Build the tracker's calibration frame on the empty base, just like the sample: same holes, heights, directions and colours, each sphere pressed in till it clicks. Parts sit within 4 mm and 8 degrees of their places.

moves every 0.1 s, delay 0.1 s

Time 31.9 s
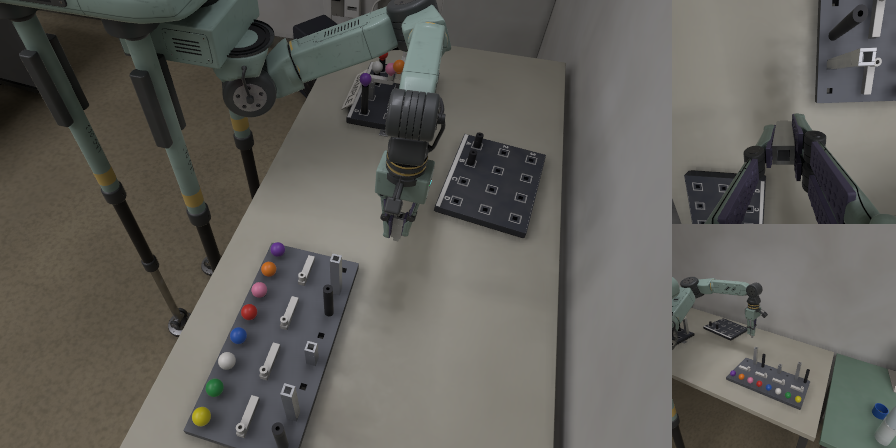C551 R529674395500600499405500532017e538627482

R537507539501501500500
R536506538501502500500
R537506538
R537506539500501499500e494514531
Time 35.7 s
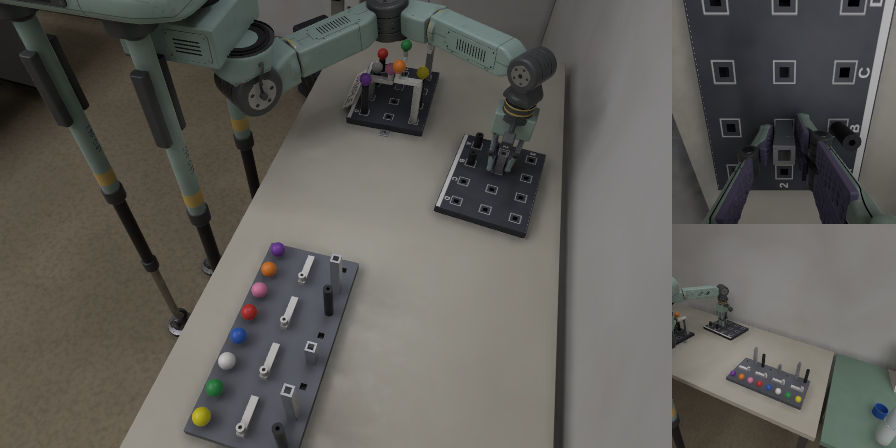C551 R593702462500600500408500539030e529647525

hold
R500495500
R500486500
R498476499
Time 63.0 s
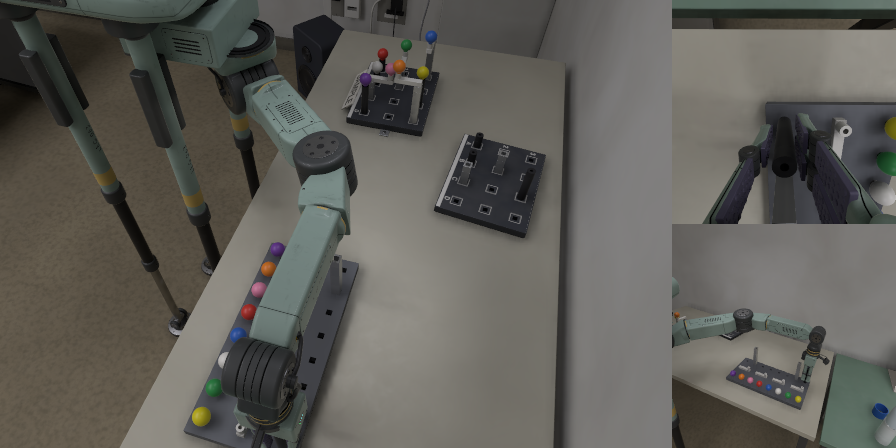C551 R478699309500600500404500528021e496643398

hold
hold
hold
R500498500
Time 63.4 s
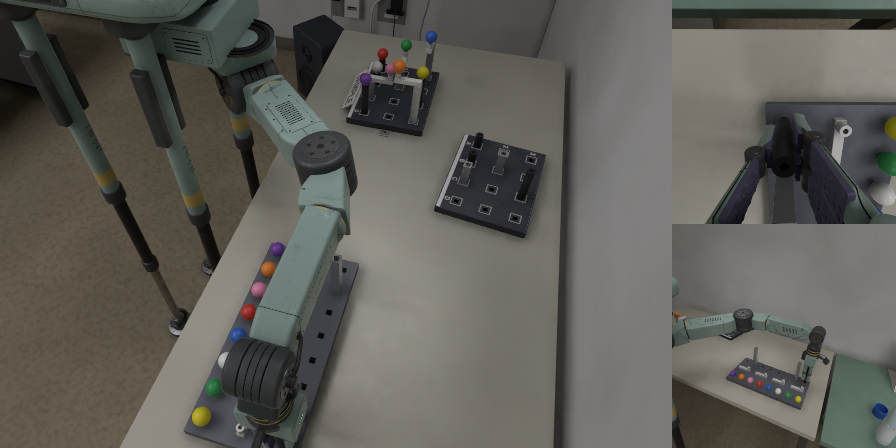C551 R478699309500600500404500528016e496643398

R500490500
R500480499
R500467499
R500457500
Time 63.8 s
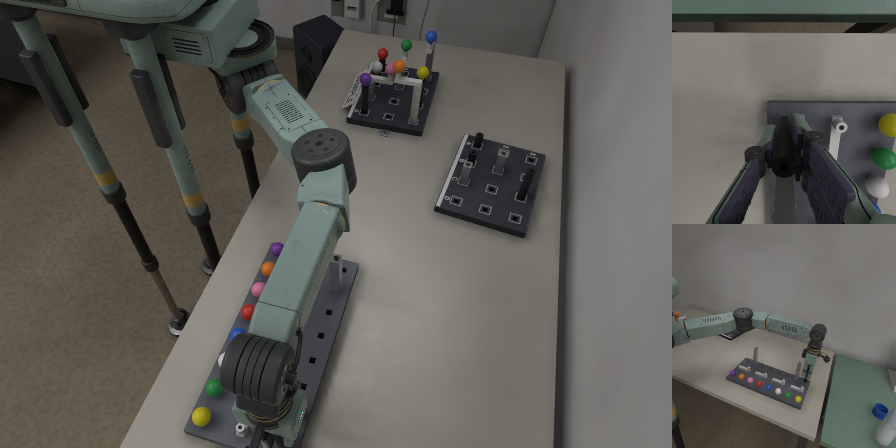C551 R478695309500600500404500528016e495641398

R501449502
R502448505
R508455513
R514462521
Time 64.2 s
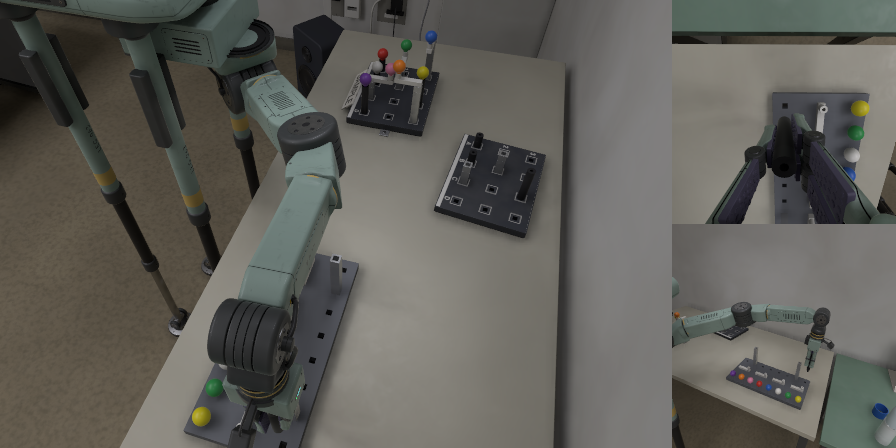C551 R479677310500600500404500528016e490632398

R522474532500501500500
R526487539
R530497544501501501500
R531504546
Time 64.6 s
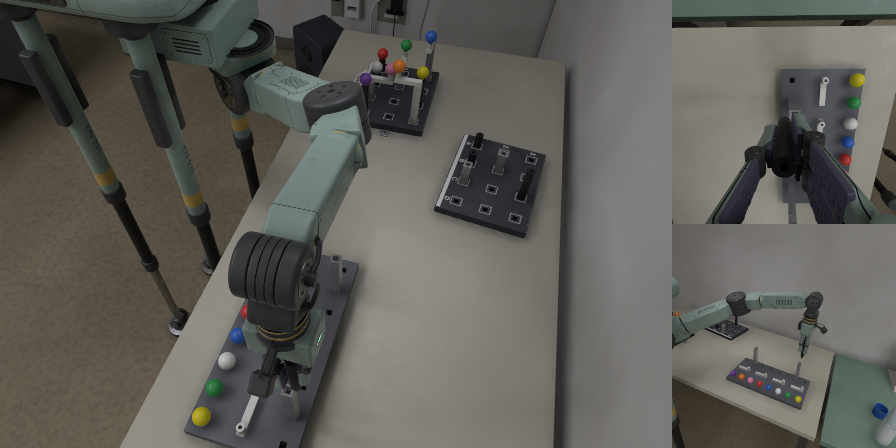C551 R487663322501600499404501529016e503624409

R530508547501501501500
R530509546501502501500
R531508546
R531509546
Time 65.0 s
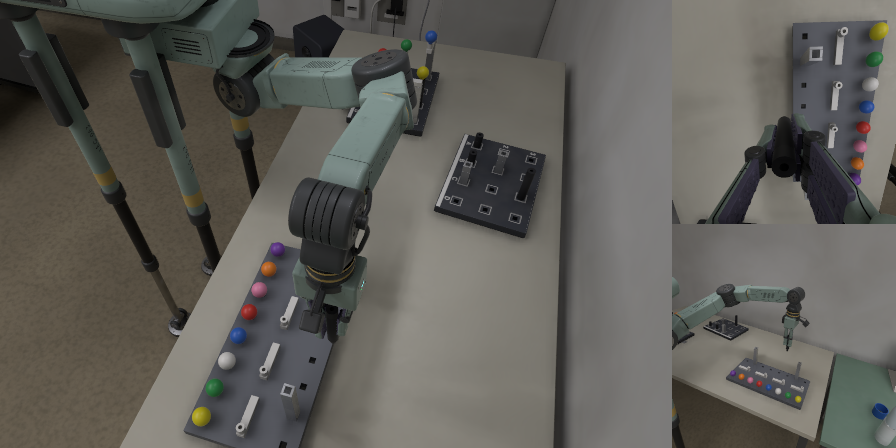C551 R500665342501600499405501531016e522623428

R530508546501501500500
R531509547
R531508546501501501500
R530509545501502501500
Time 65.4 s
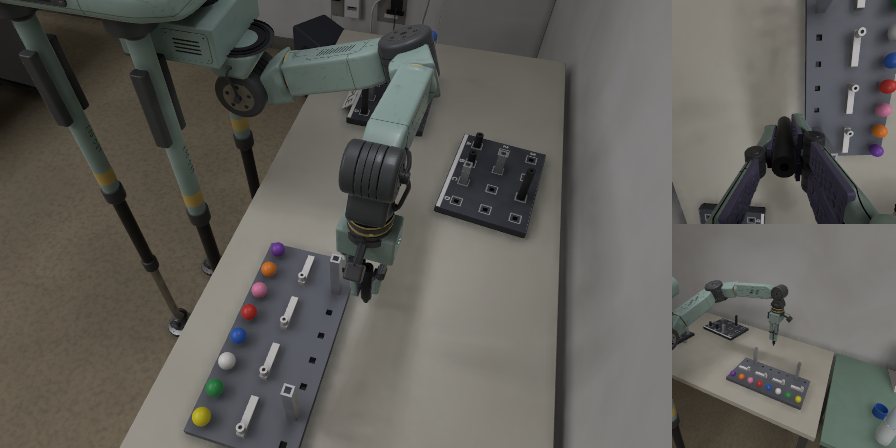C551 R514668362501600499405501532016e533625449

R531509546e513512547
R531508546501501500500
R531508546501501500500
R530508545
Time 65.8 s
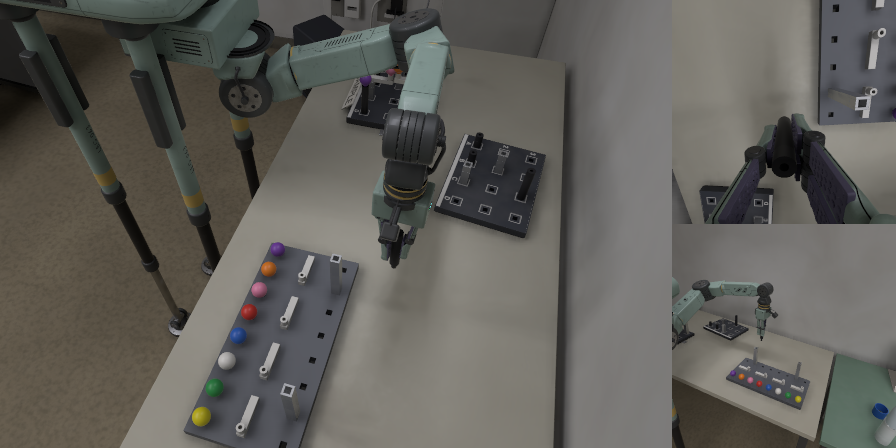C551 R527672381500600500406500534016e539629470

R530509546500501500500
R530509545
R530510545501501500500e493502545
R529510544501502500500e489496542
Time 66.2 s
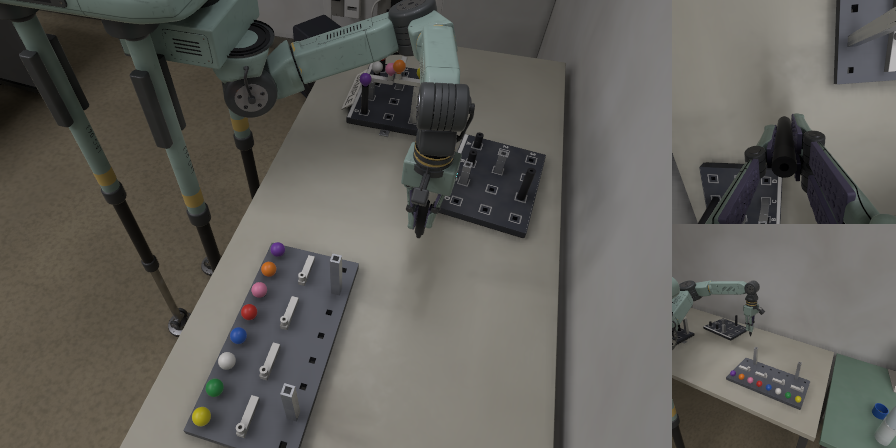C551 R540675401500600499407500536016e539633490

R529510544e489501539
R530512546
R530513544500501500500
R529514543
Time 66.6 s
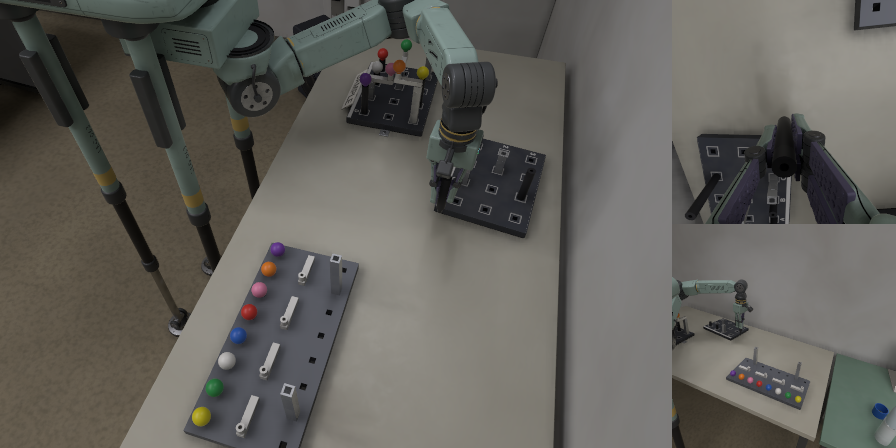C551 R553680420500600499407500537016e535635508

R525515537501501500500
R520517530
R512519517
R505519508
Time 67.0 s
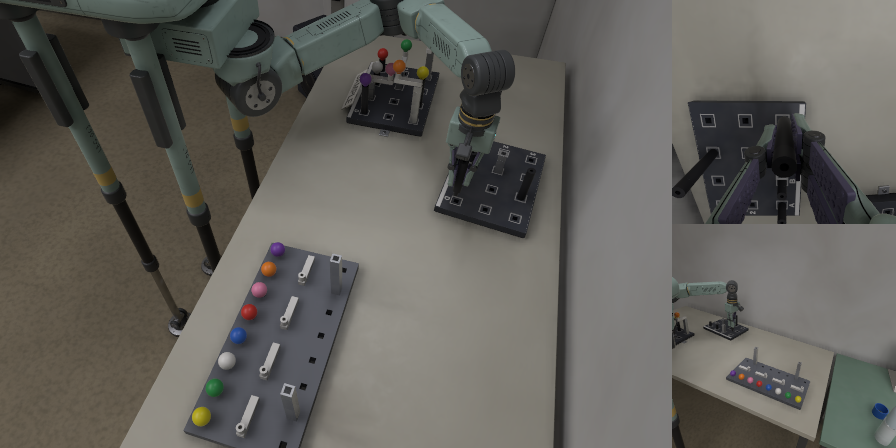C551 R564687436499600500408500539016e531640519

R501511502
hold
R500500500
hold
hold
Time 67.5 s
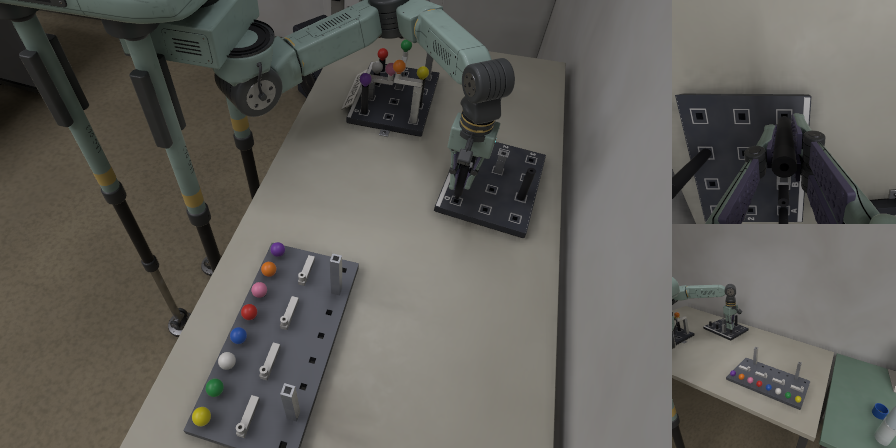C551 R566692438500600500408500539016e530643521

hold
R500503500
R500506500
R500507500
R500506500
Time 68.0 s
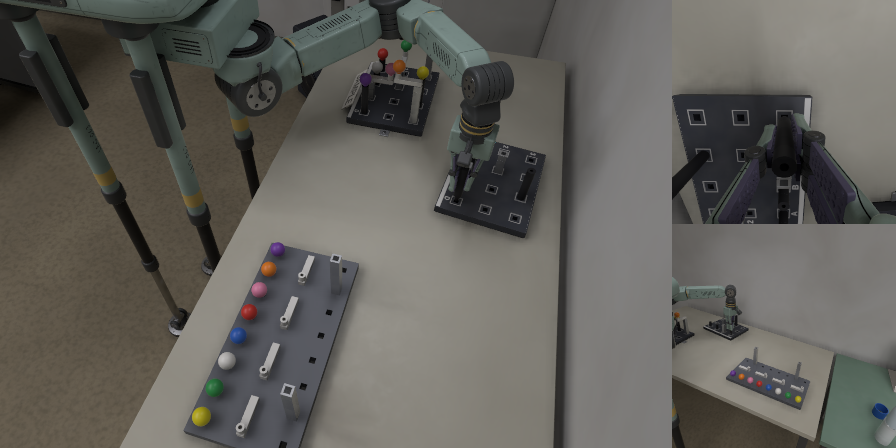C551 R566694438500600500408500539016e530643521

R500507500
R500508500
R500509500
R500508500
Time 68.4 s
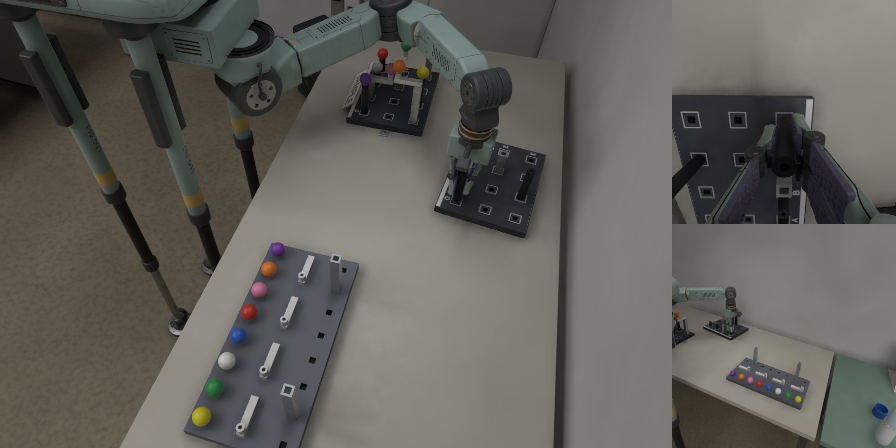C551 R566697439500600500408500539016e531645521

R500505500
hold
hold
R500501500500500500516
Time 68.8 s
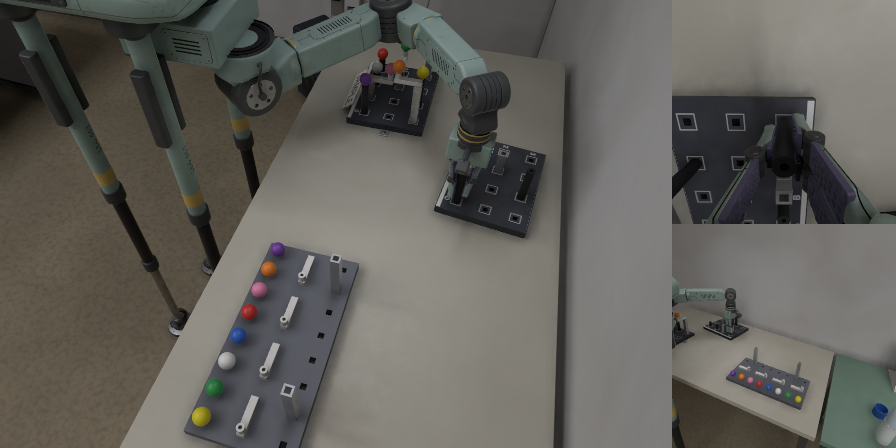C551 R566698439500600500408500539016e531646521

hold
hold
hold
hold
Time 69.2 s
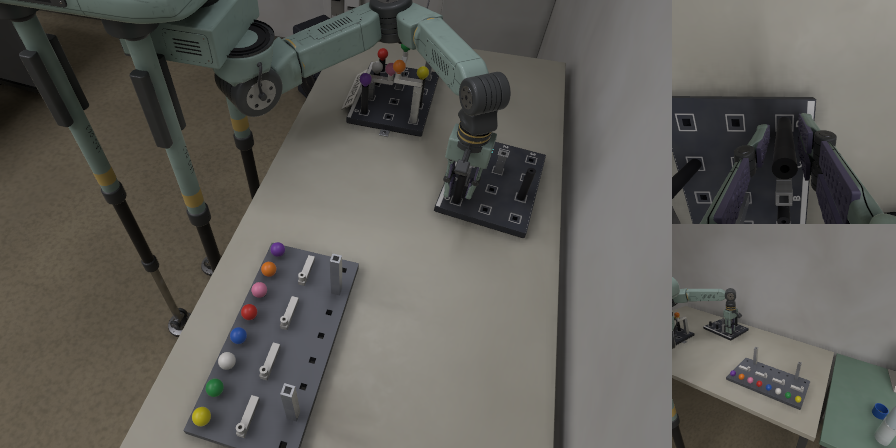C551 R566699439500600500408500539032e531646521

hold
R500495500
R500486500
R499474499
R499464499
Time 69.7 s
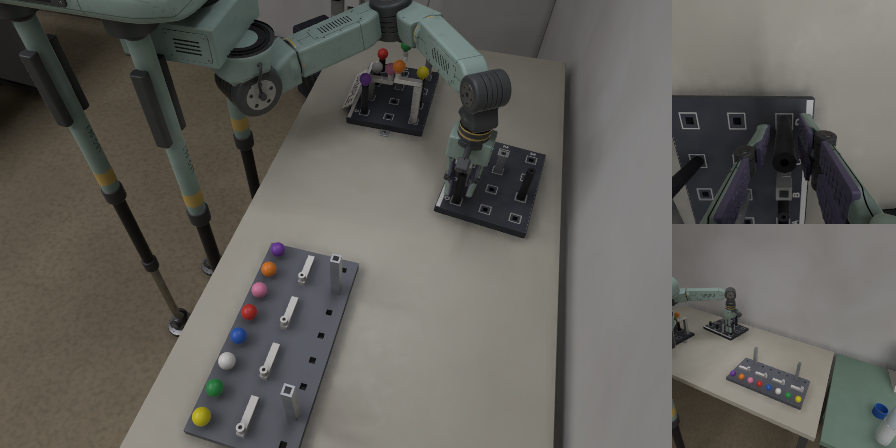C551 R566696439500600500408500539032e530644521

R495461496
R488464490
R480472481500499500500
R471482473
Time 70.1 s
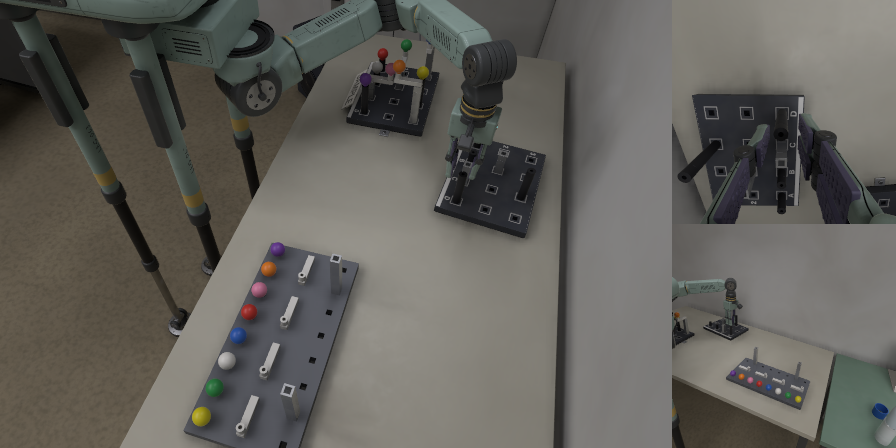C551 R563681437500600500408500539032e530636519

R465491469500498500500
R460494465500498500500
R460495465500498501500
R461496466500498501500
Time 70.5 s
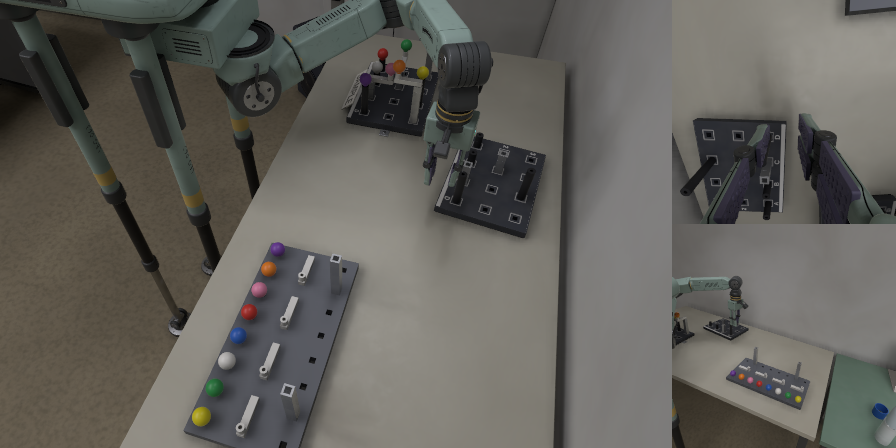C551 R551675426501600500407501537032e532630511

R460496465499498501500
R460496465499498500500
R460496465500498500500
R460496465500498501500
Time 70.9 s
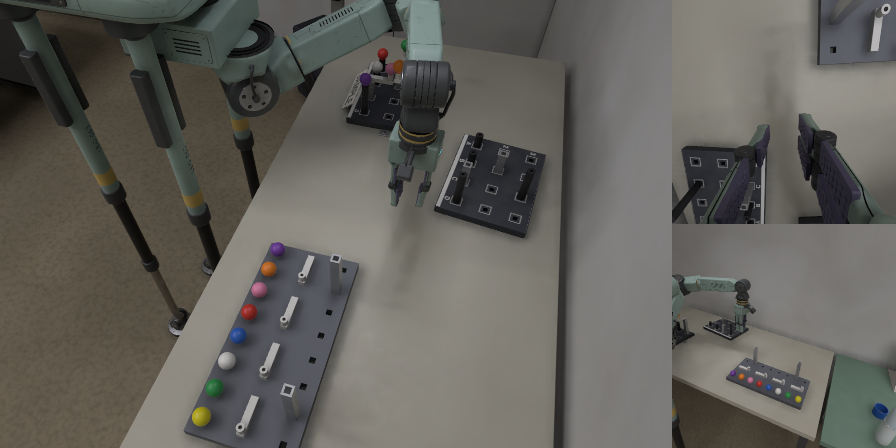C551 R531673409501600500406501533032e535625498

R461496465499498501500
R460496464499498500500e505500457
R462498465500498500500e506508454
R465502469500498501500e501503458
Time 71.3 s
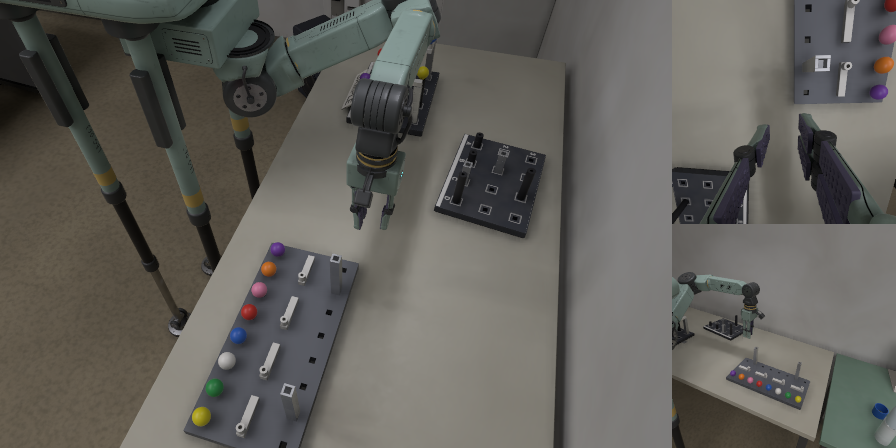C551 R513671394501600500405501531032e536621480

R471511475e499502467
R479521481499499500500
R487531488
R495538495
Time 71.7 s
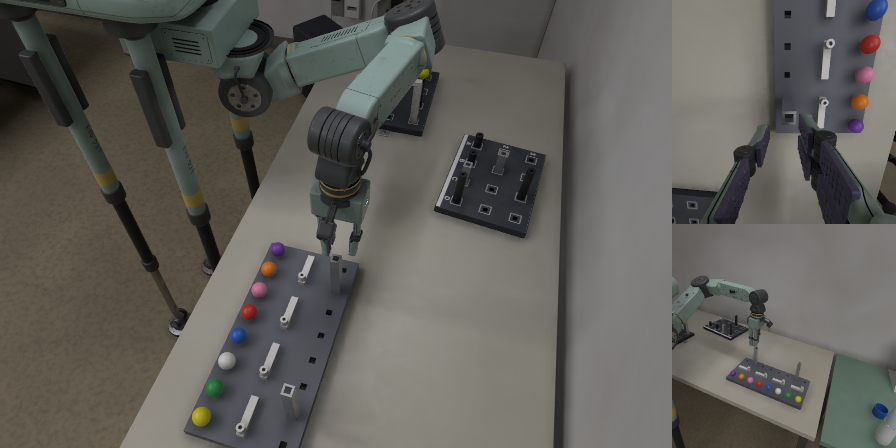C551 R501676382500600500404500528032e536623465

R498538499
R500530500
R500519501
R500508501
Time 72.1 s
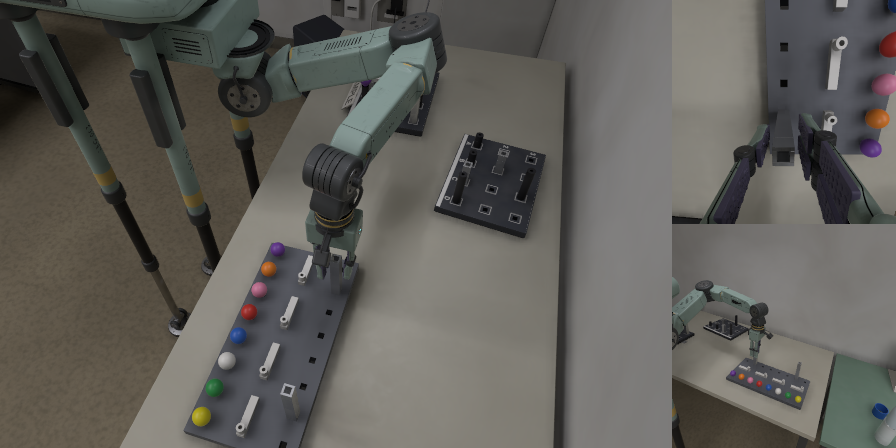C551 R499691381500600500404500528032e538629463

hold
hold
hold
hold
R501506500
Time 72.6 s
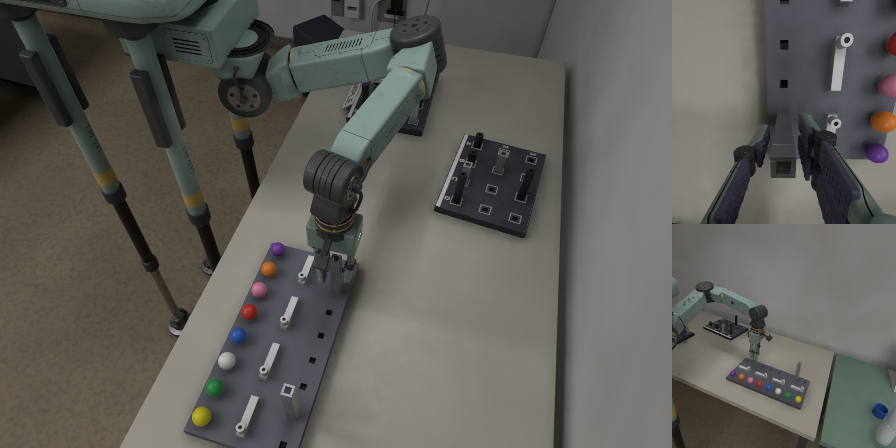C551 R499693381500600500404500528032e538630463

R501512500
R500513500
R500509500
R500504500
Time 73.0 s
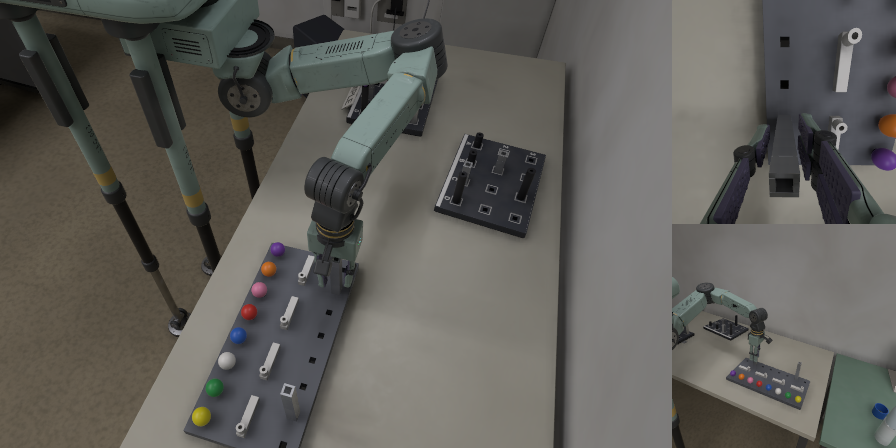C551 R499697381500600500404500528032e539631463

hold
R500500500
R500500500500500500468
hold
hold
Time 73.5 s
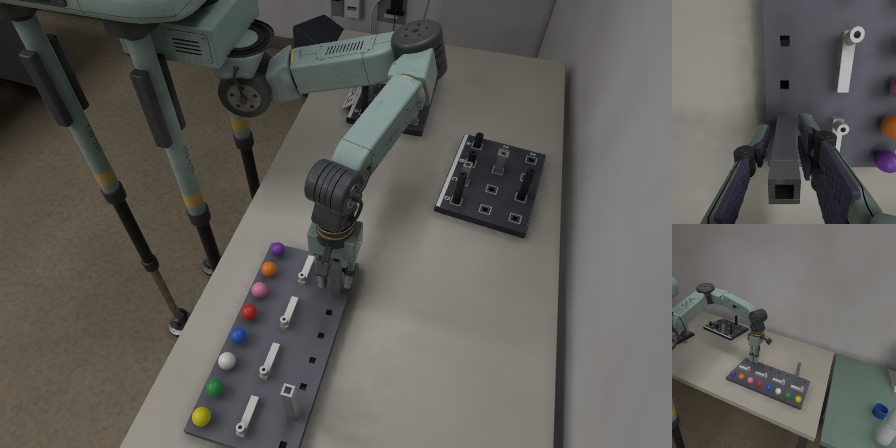C551 R499698381500600500404500528030e539632462

hold
hold
hold
hold
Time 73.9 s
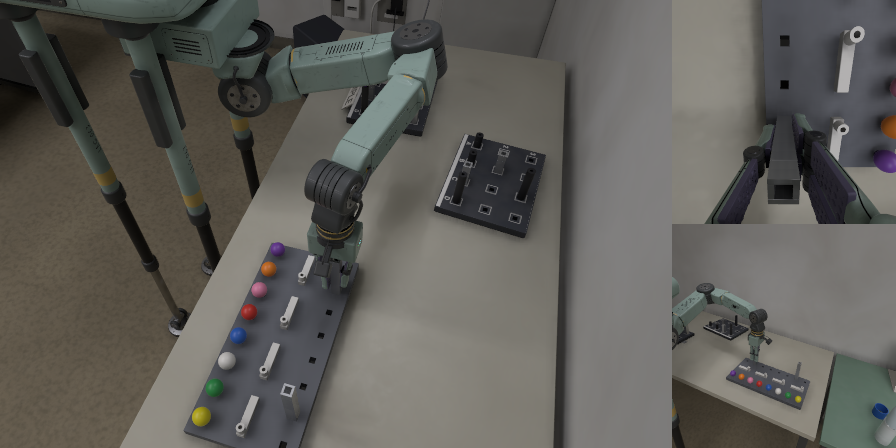C551 R499698381500600500404500528018e539632462

hold
R500495500
R500486500
R503475502
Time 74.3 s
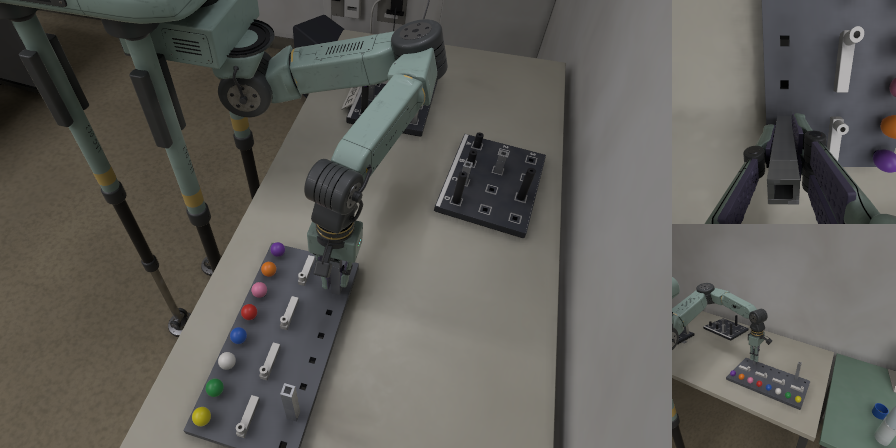C551 R499697381500600500404500528017e539632463

R509467507
R518465514
R528468523501501500500
R535474528
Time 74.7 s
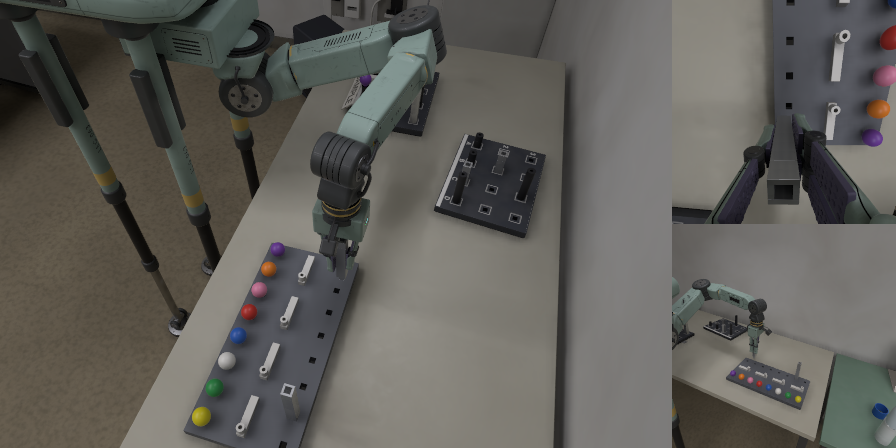C551 R503684384500600499404500528017e538626468

R539479531500501500500
R541483532500502500500
R542486533
R543489534501501500500
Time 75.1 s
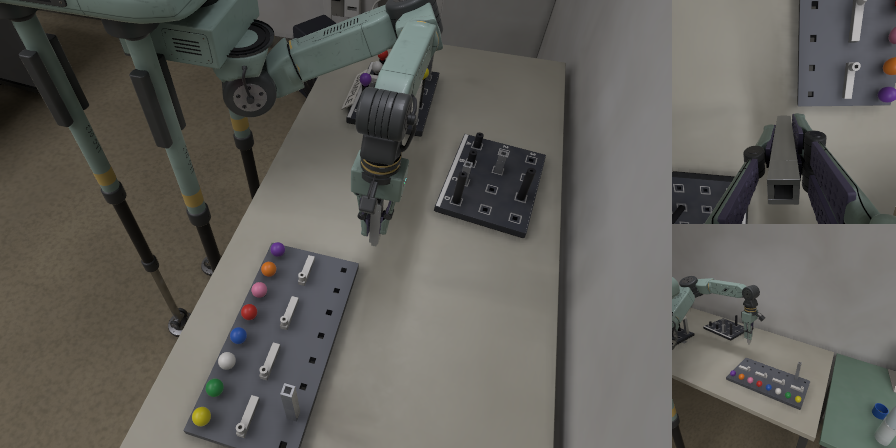C551 R520674397500600499405500530017e537626485

R543491534
R543493533501501499500
R543493534
R542494533500501500500
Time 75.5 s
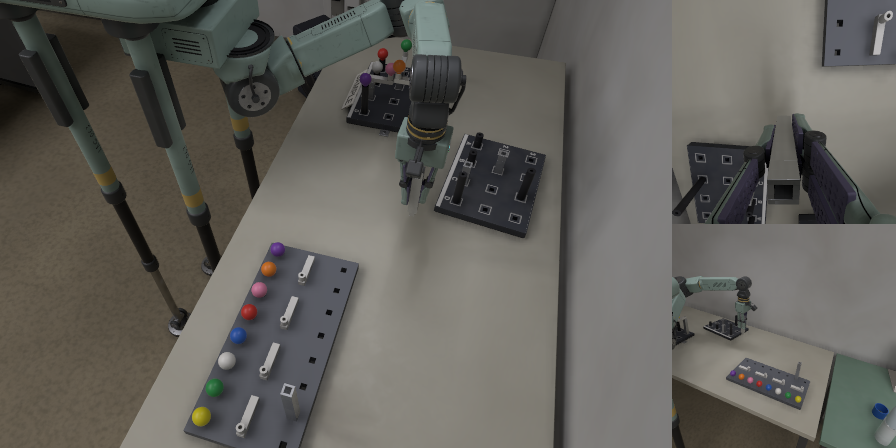C551 R539670412500600500405500532017e535629500

R543495534500502500500e489495524
R543496534e489492520
R542496533e492498516
R542497533500501499500
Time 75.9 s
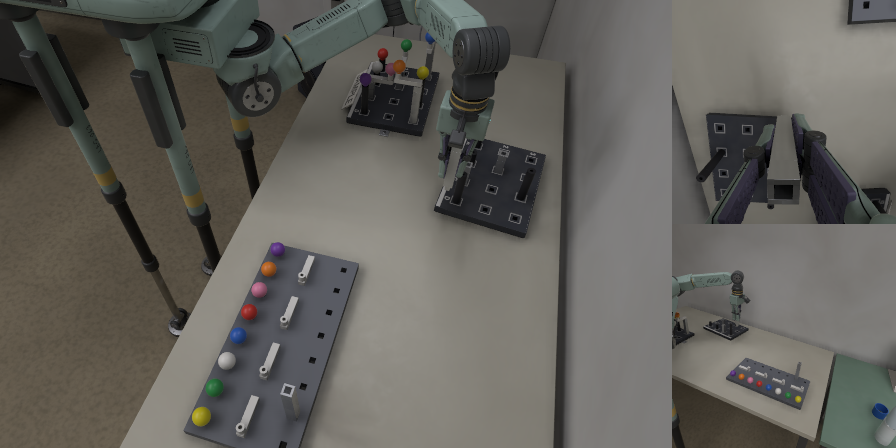C551 R555668424499600500406499534017e532628510

R543498534
R543499534501501499500
R543501534501502499500
R543503534
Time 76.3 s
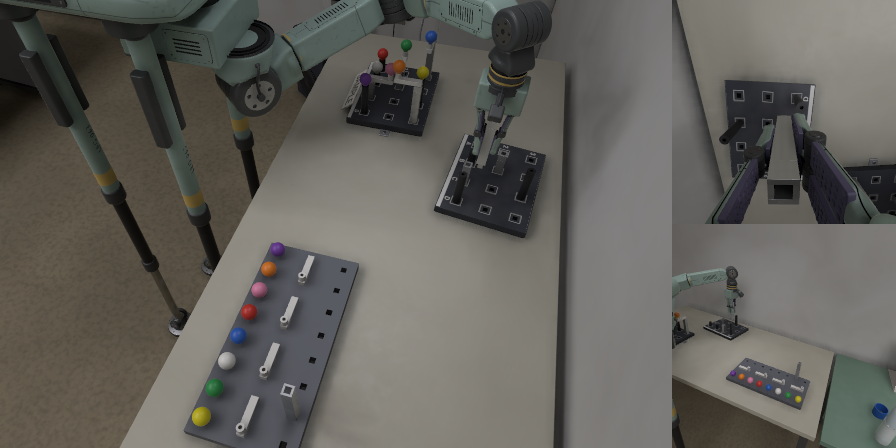C551 R576667440499600500406500535017e530630515

R543504533500501499500
R542507533
R542511533500501499500
R542516532
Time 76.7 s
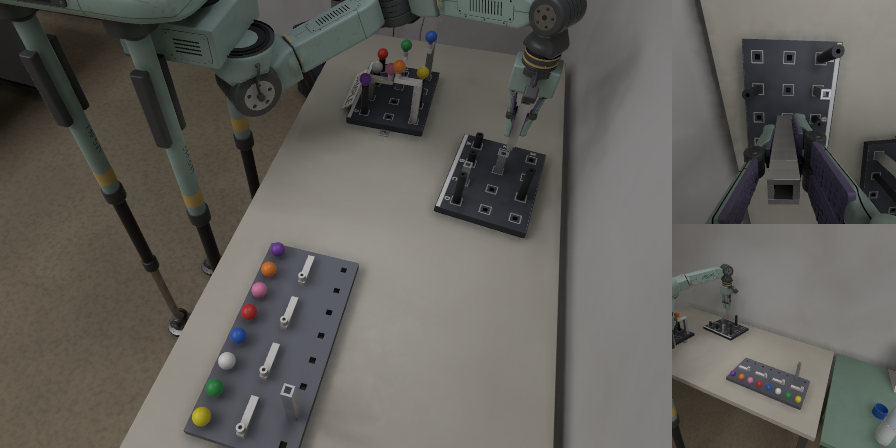C551 R594669455499600500407500537017e531633515

R539522529501501499500
R532528524501501499500
R523534516
R515535509
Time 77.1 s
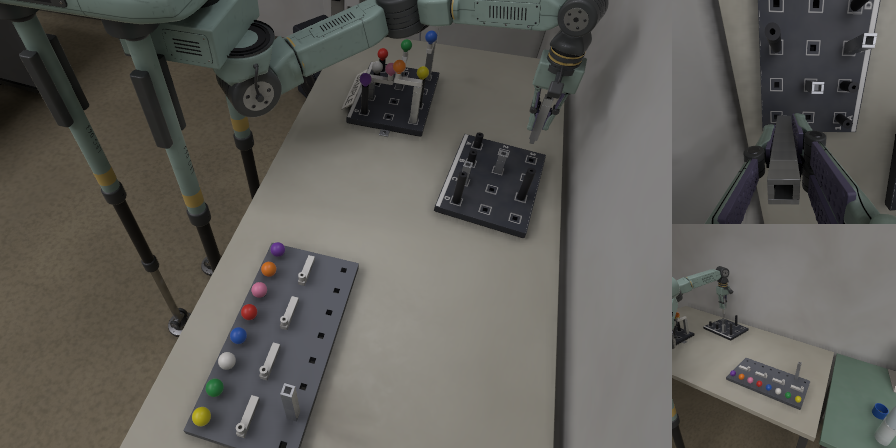C551 R611678468499600500408499539017e534637511

R507530503500501499500
R501519500
hold
R500501499
